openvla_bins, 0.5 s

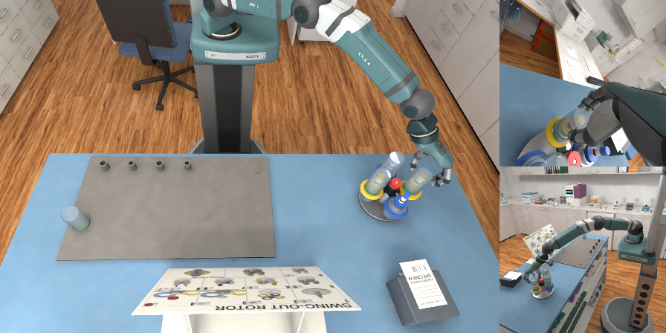R 503 21 856, -2 60 80, 77 52 -37, 41, tips 14 19 124, 22 74 125, 4 76 125. Base. Camera 862, 4 -56 -83

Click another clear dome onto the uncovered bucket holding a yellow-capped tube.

128 130 129 128 128 128 70 129 128 128 128 128 128 128 128 128 128 128 128
